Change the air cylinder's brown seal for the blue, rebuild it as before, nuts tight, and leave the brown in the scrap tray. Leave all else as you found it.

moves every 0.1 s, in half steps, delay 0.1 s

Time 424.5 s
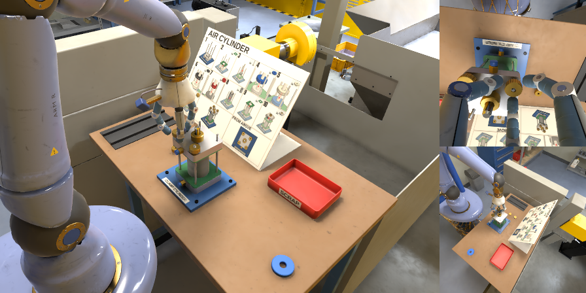C539 R478621406500600500488500599034t500475646i522513646m478512646e446523340

hold
R500500500500504500500
hold
Rt500501500i499500500
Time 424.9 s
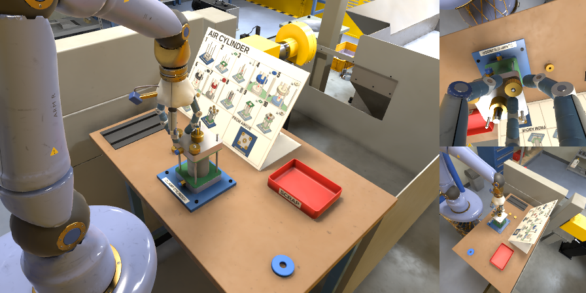C539 R478621406500600500507500600035t500474647i522513646m478512646e446523340

Rt500505500i496498500m504498500
hold
Rt500505500i496497500
Rt500502499i498499499
Rt500511495i487492493m513493494
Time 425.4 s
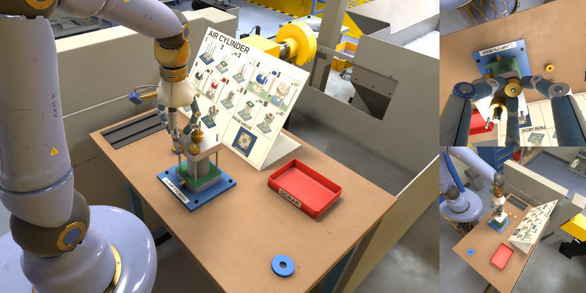C539 R478621406500600500507500600025t500480647i518511647m482511646e446523340

Rt500516493i480489489m519489490
R500500500500472500500t500511495i487492493m513492493
R500498500500434500500t500513494i484491491m515491491
R500498500500414500500t500515493i482489490m517489490
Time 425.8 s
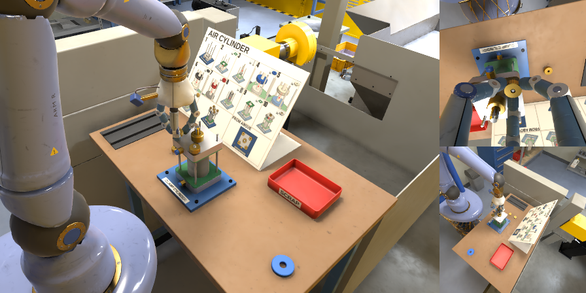C539 R478621406500600500483500599021t500482646i516509645m484510645e446523340

R502498500500408500500t500517492i480488488m519488488
R502498500500406500500t500518490i478487486m521487486
R500498500500410500500t500519490i477487485m523486485
R500498498500438500500i477487486m522486485
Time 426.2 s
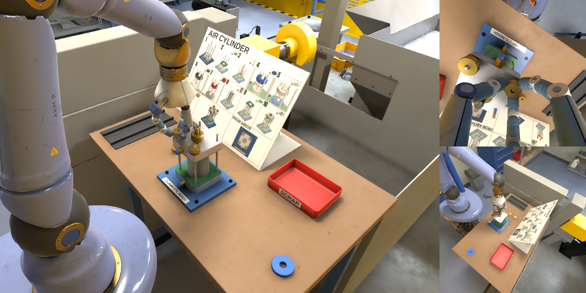C539 R478621406500600500424500565020t500482645i516509645m485510645e446523340

R500500498500474500500i478487486
R500500500t500518491m521486486
Rt500514493i482490490m517488489
Rt500512495i485492493m514489492
